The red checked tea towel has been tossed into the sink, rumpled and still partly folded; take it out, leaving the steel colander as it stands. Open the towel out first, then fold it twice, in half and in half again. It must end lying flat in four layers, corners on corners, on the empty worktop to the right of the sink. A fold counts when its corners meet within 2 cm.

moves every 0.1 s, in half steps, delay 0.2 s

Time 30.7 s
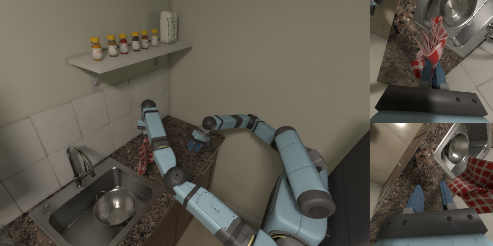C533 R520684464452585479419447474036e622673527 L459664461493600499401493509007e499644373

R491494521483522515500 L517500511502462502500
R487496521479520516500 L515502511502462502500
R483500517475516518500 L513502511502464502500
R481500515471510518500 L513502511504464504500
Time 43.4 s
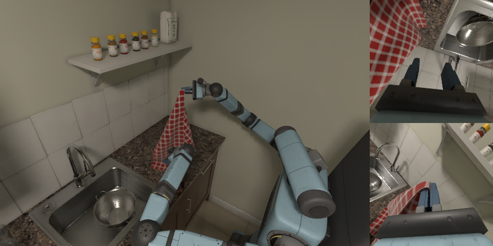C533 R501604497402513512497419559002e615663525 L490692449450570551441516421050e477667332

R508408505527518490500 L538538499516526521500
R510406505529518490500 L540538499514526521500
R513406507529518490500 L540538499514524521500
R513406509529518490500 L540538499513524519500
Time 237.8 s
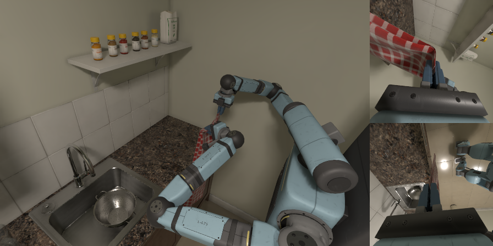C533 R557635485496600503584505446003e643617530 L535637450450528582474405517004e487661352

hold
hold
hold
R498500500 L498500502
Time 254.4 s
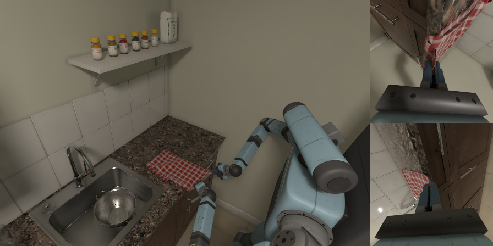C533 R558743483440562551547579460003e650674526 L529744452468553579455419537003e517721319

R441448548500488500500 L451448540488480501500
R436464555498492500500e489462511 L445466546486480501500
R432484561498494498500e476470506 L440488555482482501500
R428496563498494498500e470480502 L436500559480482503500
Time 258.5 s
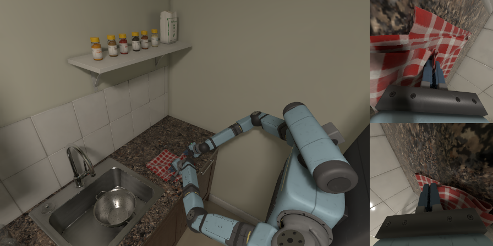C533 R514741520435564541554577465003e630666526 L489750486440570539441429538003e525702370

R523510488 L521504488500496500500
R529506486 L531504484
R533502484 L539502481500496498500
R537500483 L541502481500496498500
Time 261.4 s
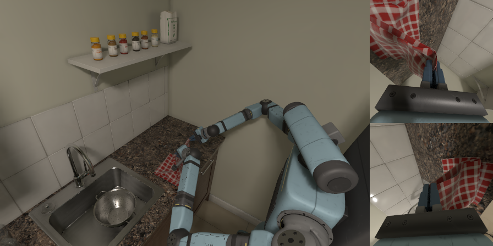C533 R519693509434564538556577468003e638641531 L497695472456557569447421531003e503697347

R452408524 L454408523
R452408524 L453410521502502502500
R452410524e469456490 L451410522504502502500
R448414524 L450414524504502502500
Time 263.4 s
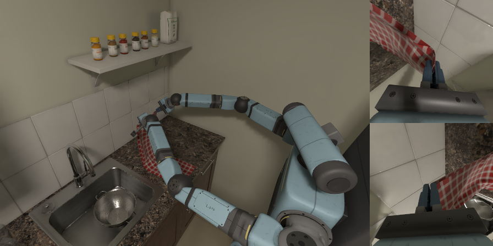C533 R463667539434564538556576468003e593635512 L443669502457552573450418529003e505659378

hold
R502500500
hold
hold
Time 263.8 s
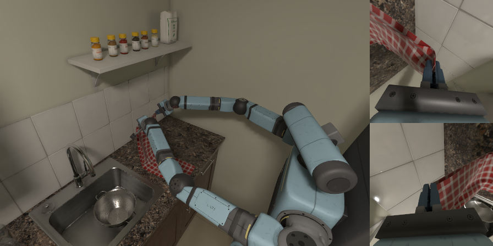C533 R462670540434564538556577468003e593636512 L442672502456552573450418528003e505660379

hold
hold
hold
hold
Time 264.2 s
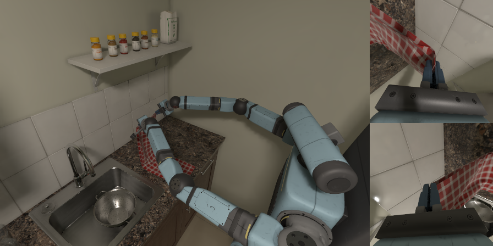C533 R463670540434564538556577468003e593637512 L442672502456552573450418529003e505660379

R500500500
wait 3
R506510494 L504512496
R513524489e513504511 L511526491
R527540482e528504520 L523540484
R536550475 L532548478
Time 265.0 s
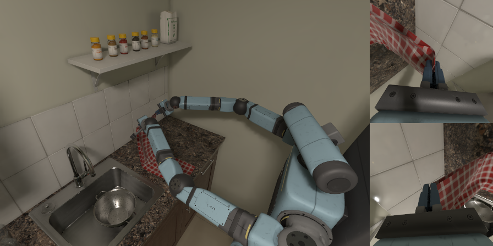C533 R463671539434564538556577468003e594637513 L443674502456552573450418529003e505662377

R544554473 L540554475
R548552472 L544552475
R550552474 L546552475
R550554472 L548552474
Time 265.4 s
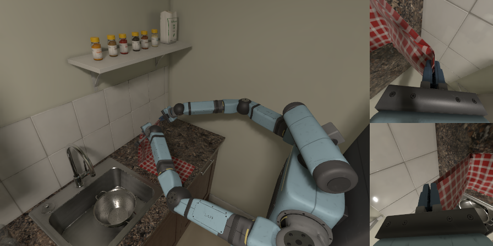C533 R472682533434564538556577468003e603640518 L450684497456552573450418528003e503676368

R548552472 L548552474
R548552472 L548552472
R548554472e535518515 L548552472500500498500e505546462
R550552472 L550552472
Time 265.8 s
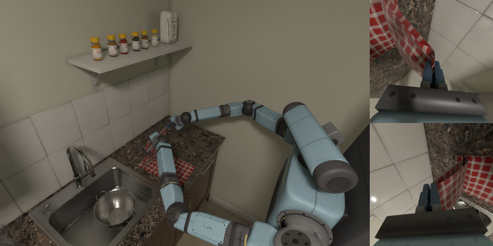C533 R483693527434564538556577468003e612646523 L461695491456552573450418528003e504688359

R550550472 L548552472498500496500
R550550472 L550552472
R548552472 L548548472498502496500
R546548475 L546548475498502496500
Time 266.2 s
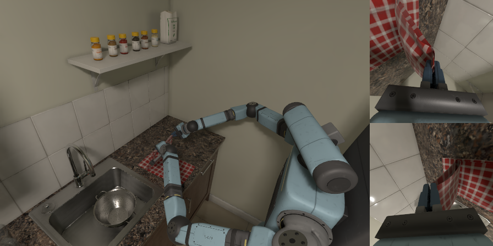C533 R494705521434564538556577468003e620651526 L472707484457554573448419529003e506698352

R537538479 L537538481498500496500
R525526488 L525526486
R512512493 L512512493
L504506498
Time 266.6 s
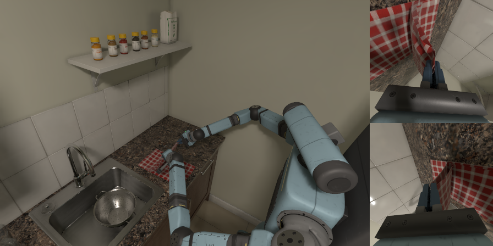C533 R503714516434564538556577468003e625656527 L481716479459556572446421530003e509705347

L500500500
hold
hold
hold
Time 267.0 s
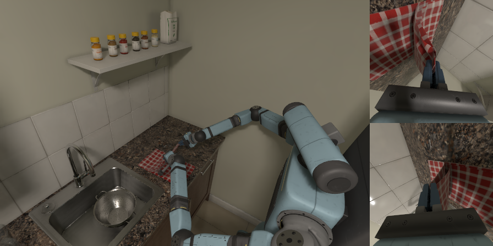C533 R504715516434564538556577468003e626656527 L482717479459556572446421530003e509705347

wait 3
R508506495 L508504495
R517512491 L515512491
R527520486500498502500 L525520484498498498500
R535524481500498504500e524512504 L535524481496496498500
R541530479502500504500e526514504 L539528479496496498500
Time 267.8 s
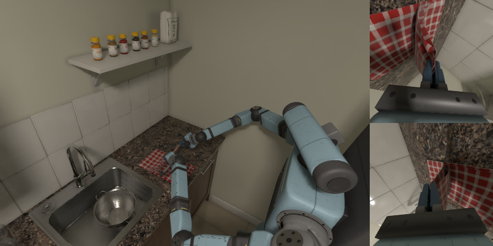C533 R506717514433564538556577468003e628657527 L484719477459556572446421531003e511707345

R541530479 L539530479496496498500
R535532479502500502500 L535532479496498498500
R531534482502500504500 L533532480494498496500
R529536486 L531536482494496496500
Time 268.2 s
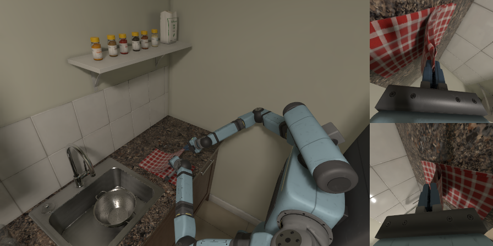C533 R514723510432562539554578469003e634661528 L493725473458559569444423531003e515713341

R527536486500500504500 L529536484494496496500
R525536486 L527534484496496496500
R523534488502500502500 L525534484496496496500
R519530489502500502500 L523532486494496498500
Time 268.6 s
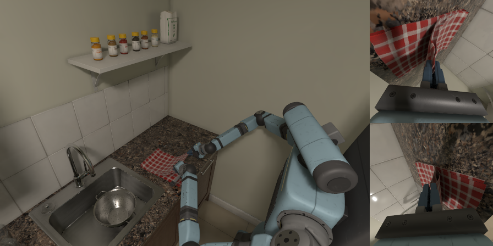C533 R521731506430560539552580470003e638667527 L499732469458563565442426533003e518717339

R519530489 L521528488494496498500
R519528491500500502500 L521530488496498496500
R517526491e506510498 L519528489496498496500
R512520493502500502500 L513520491496498496500
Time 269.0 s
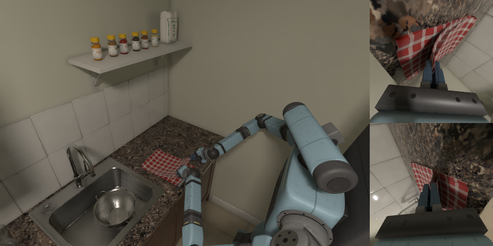C533 R525738504429559540551581471003e640671526 L504739466457566561439428534003e522720338

R508514495 L510514493
R506508498
R502502500 L502502500
hold
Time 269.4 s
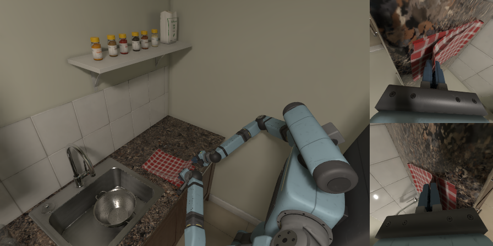C533 R528742502429557540550582472003e641673526 L507744464458568560438430535003e523721337

hold
R502504500 L502502498
R504508498 L504504498
R508514495502500504500 L506508496
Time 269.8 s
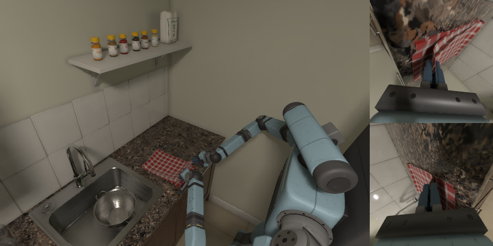C533 R528742502429557540550582472003e641673526 L507744464458568560438430535003e523721337

R510518493 L506512496
R512522493502500504500 L508514495
R510520495502500504500 L508512495
R508516495502500504500 L506510496
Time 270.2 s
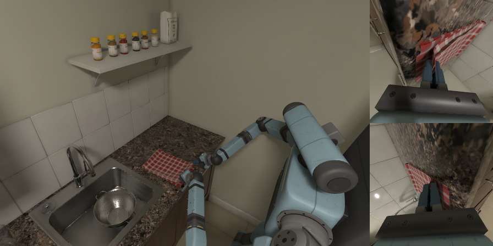C533 R530746501427555541548584473003e642676525 L509746463458568560438430535003e524722336

R504510498 L504506498
R502506498 L502504498
hold
hold
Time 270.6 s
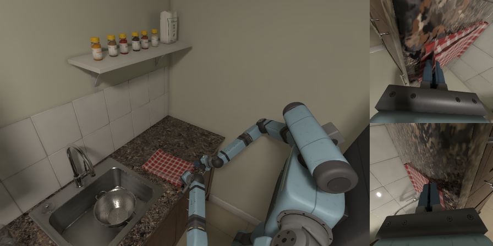C533 R531748500426553541546585474003e643678524 L510748463458568560438430535003e525723335

hold
R494492504500502498500 L490492505
R485482509498502496500 L481482509
R473470516498502494500 L469472516
R465460521495502492500 L460466523
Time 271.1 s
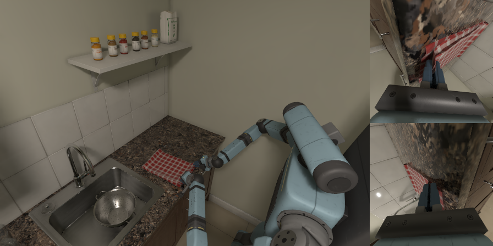C533 R530747501427554542547584473003e642677524 L508746463458568560438430535003e524722336

R462456523495502490500e471458510 L454460525498502500500
R462454523495502490500 L454460525
R460452523495502490500 L452458526500502498500
R458452523495502490500 L452454526
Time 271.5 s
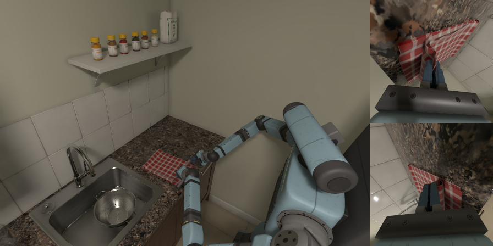C533 R522739505431560541551580470003e636669526 L499739468458569560438431537003e519716342

R456448525495502492500 L452448526
R452446528496500494500 L450446528500500502500
R452444530496500494500 L448444530
R450442530498500494500e464458499 L448442530
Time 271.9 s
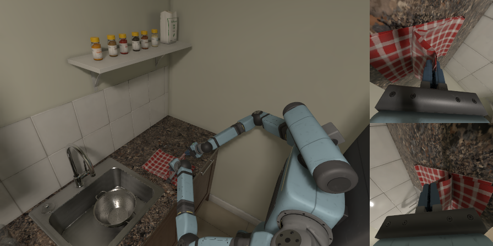C533 R513728510435565539556576466003e629662526 L489728474459569560438431537003e514708348

R448442530498500494500e464458497 L448440528
R450442530e466464495 L448442528502500502500
R452444528498500496500e465466493 L448444528
R452446528498500496500e463466491 L450444528
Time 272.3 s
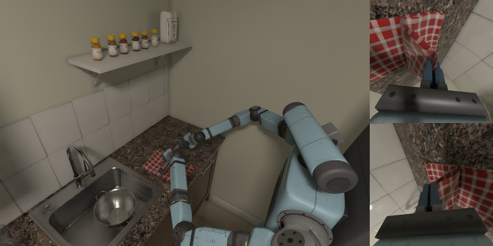C533 R501715517438569537559572465003e621653526 L477715481459568560438430537003e509698356

R454446529 L452446528500500502500
R456450527500500498500 L454450525
R456452527 L456450525502500502500
R456450527 L456450525
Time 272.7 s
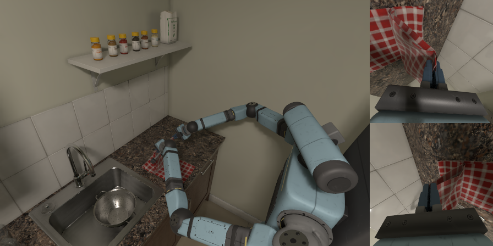C533 R491703523439571536561571464003e614647524 L466704487458567561439429537003e506688364

R458450525 L454450523502498502500
R458450525500502498500 L456450525
R458452527 L456452525500500504500
R460456525 L458454523
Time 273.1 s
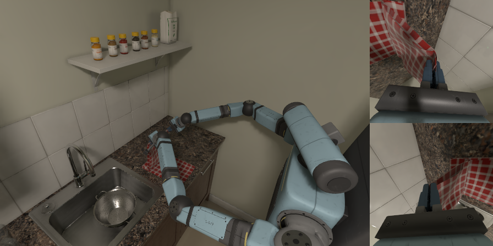C533 R481692529440571536561570464003e606643520 L456693493457566562440428535003e506676372

R467464520500500500500 L465464517
R479474516 L479476512
R490488507500500500500 L488488505
R498496502
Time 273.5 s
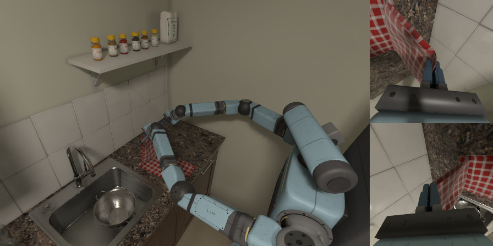C533 R473684534441572536562569463003e600640516 L448684498457566562441428536003e507666378

hold
hold
hold
hold
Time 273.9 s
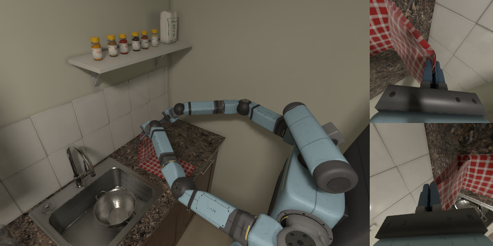C533 R472683534440572536562570463003e600640516 L448683498457566562441427536003e507665379

hold
hold
hold
hold
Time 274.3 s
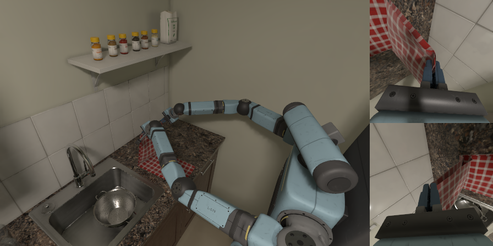C533 R472683534440572536562570463003e600640516 L448683498457566562441427536003e507665379

hold
hold
hold
hold
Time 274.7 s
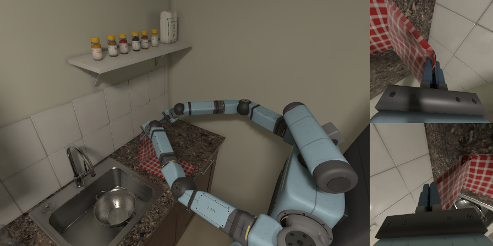C533 R472683534440572536562570463003e600640516 L448683498457566562441427536003e507665379

hold
hold
hold
hold
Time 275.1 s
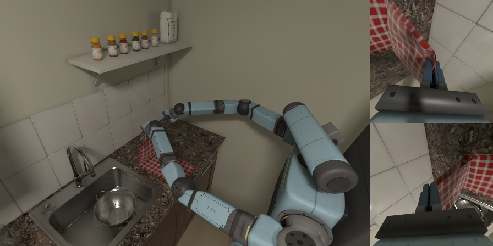C533 R472683534440572536562570463003e600640516 L448683498457566562441427536003e507665379

hold
hold
hold
hold
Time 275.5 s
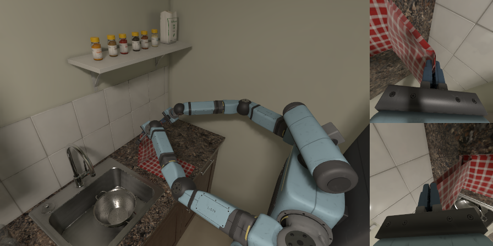C533 R472683534440572536562570463003e600640516 L448683498457566562441427536003e507665379

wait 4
R510510495e508498505 L508510495
R519522491e519502511 L517522489
R529534484e525508514 L531536482
R539544479e534512520 L538542477
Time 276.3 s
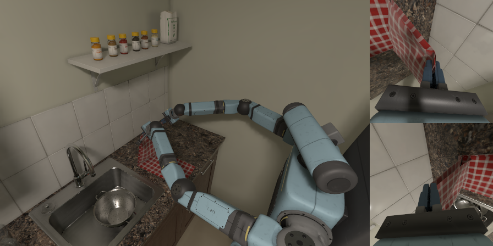C533 R474685533440572536562570463003e601640517 L449686497457566562441428536003e507669377

R544552475500500502500 L544552473500500498500e493562458
R544554473 L546554473
R544550475 L544550475500500498500
R548554472 L546556473
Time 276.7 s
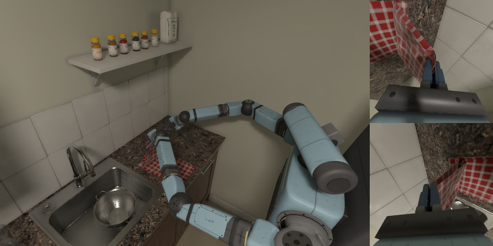C533 R483695528440571536561570463003e609643521 L459696492457566562441428535003e506681368

R546552473502500500500 L546552475500500498500
R544554473502500502500 L544552473
R542552475 L544554475498500498500
R544552475502500504500 L544554475
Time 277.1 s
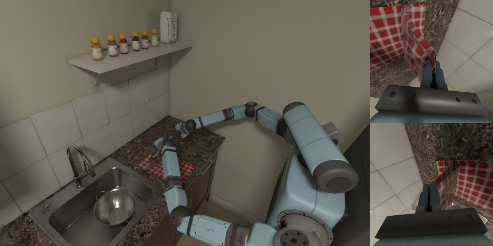C533 R493707522439570537560571464003e616649524 L469708486458566562440429536003e507692360

R544552473502500504500 L544552475
R544552475502500504500 L544552475
R544552475502500504500 L544552475500500498500
R544552473502500504500 L542554475
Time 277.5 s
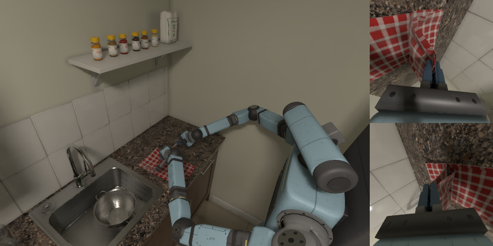C533 R503718516437568538558573465003e623656526 L478719480458567561439429536003e511702354

R542550475502500504500e526528502 L542552475498500498500
R542550475502500506500e524528500 L542550475
R536546477502500506500 L537546479
R531538482502500506500 L531538484
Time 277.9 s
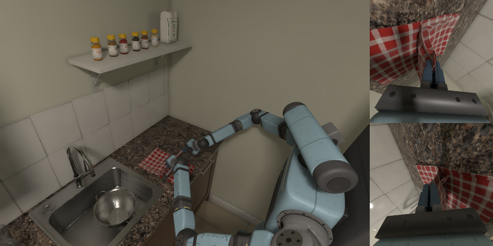C533 R512730510435565539555576466003e629663526 L488731475459568561439430537003e515710347

R525534486504500506500 L525530486
R523530486504500506500 L521528488
R521528486504500506500 L519526489
R521528488502500506500 L519526489
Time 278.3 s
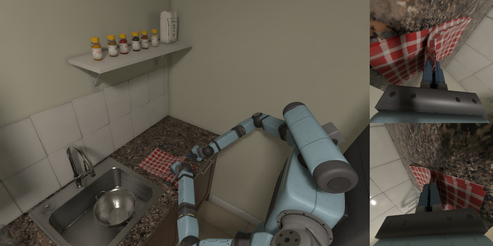C533 R518737506432561541552579469003e633669525 L494738471459568560439430537003e518714344

R521530488502500506500 L519526489
R521530488504500506500 L521526488
R519528487504500506500 L519526489
R519526487504500506500 L517524489
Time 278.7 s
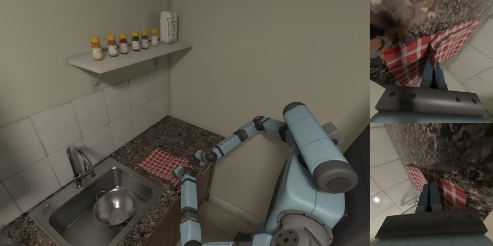C533 R523744504430557543549582471003e637675524 L498744469459568561439430537003e521717341

R515522491502500506500 L515520491
R512514495 L510512495
R506506498 L504506498
hold
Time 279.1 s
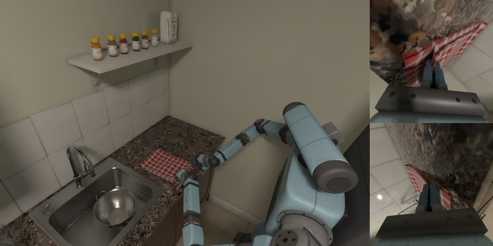C533 R526748502428553544546585472003e639679523 L501748467459568561439430537003e523720339

hold
hold
R502500498 L502498500
R504500498
R506498496502498502500e500494502 L504496498500500498500
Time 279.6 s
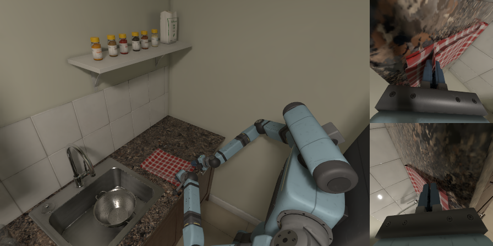C533 R527749502428553544546585472003e639679523 L502748467459568560439430537003e523720339

R506498496 L504494496
R504498496
R504500498500500500515 L502498498500500500515
L502498500
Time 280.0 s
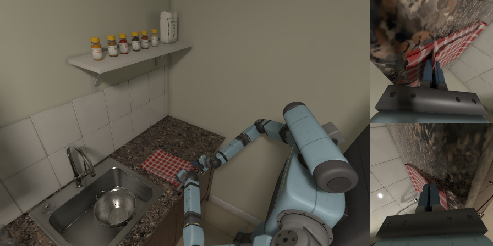C533 R528748501427552543545585473003e640678523 L502747466459568560438431537003e523720338

hold
hold
hold
hold
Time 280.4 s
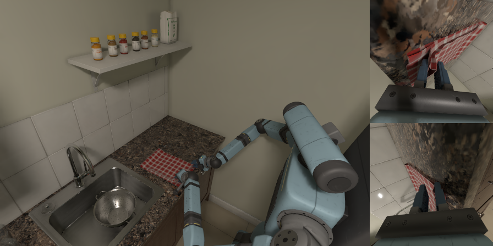C533 R528748500427552543545585473018e640678523 L502747466459568560438431537018e523720338

R500498498
R504496498 L502496498
R508494495500500500504 L504492494500500500504
R513488491 L507486487
R519482489 L513478483
R523480488 L514474479
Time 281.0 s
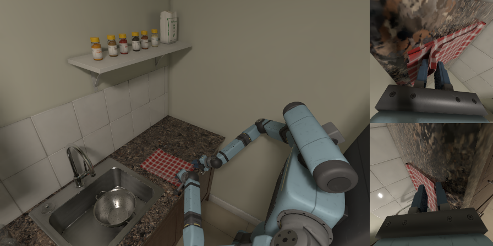C533 R530747499427553543545585473022e641677524 L503745465459568561438431537022e522720337

R525478484 L514472479
R527472484 L514468475
R527464486500500500518 L518462467500500500518
R525454484 L523456458
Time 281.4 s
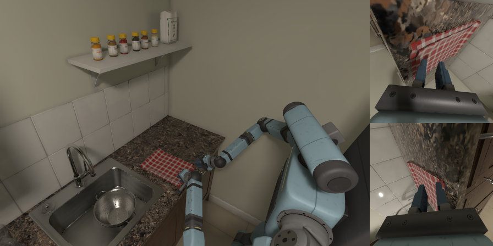C533 R535742496427553543545585473022e646675525 L507739460459568560438431537022e521721333

R525446484e519472513 L525452452
R525444484e517470513 L524450450e485498465
R525448486 L525452454
R519460489 L519462464
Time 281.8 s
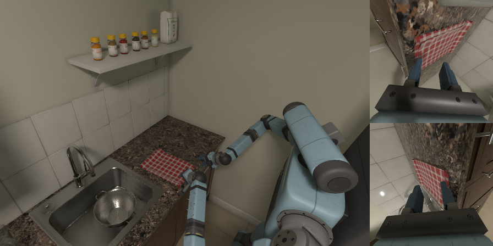C533 R541730493427552543545585473040e650670528 L512728449459568561438430537040e519721325

R512472493 L514474475
R506486498 L505488488
hold
hold
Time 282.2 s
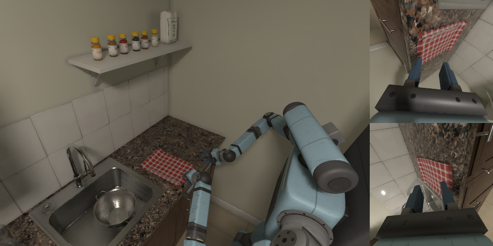C533 R544724491427552543545585473040e653667529 L515722443459568561438431537040e518721321

hold
hold
hold
hold
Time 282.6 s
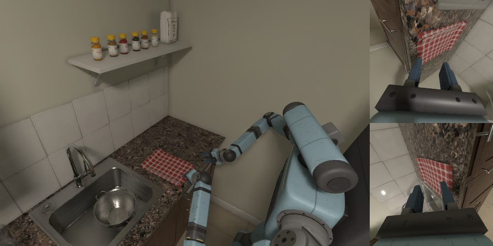C533 R544724491427552543545585473040e653667529 L515722443459568560438431537040e518721321

hold
hold
hold
hold
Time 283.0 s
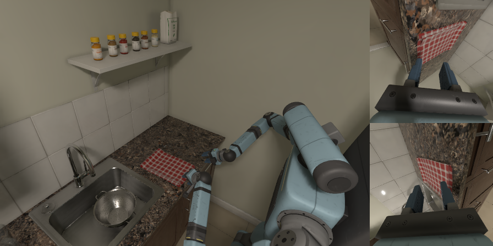C533 R544724491427552543545585473040e653667529 L515722443459568560438431537040e518721321

done
